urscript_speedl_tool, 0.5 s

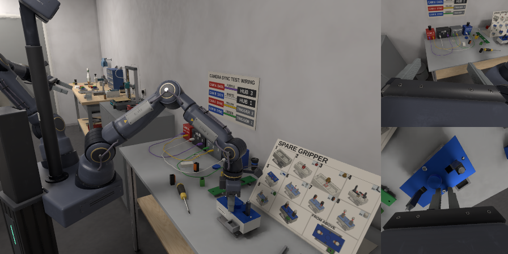R 148 546 769, 0 100 0, -7 0 -100, 15. L -677 213 1357, 87 43 22, 22 5 -97, 110. Base. Camera 1497, 0 30 95, 100 0 0

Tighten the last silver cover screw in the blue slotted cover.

speedl(in_tool([0.000, 0.000, -0.042, 0.01, 0.01, -1.06]), a=5) # right
rq_move(221) # right
speedl(in_tool([0.000, 0.000, -0.001, 0.00, 0.00, 0.00]), a=5) # left
rq_move(0) # left
set_base([0.000, 0.000, 0.000])
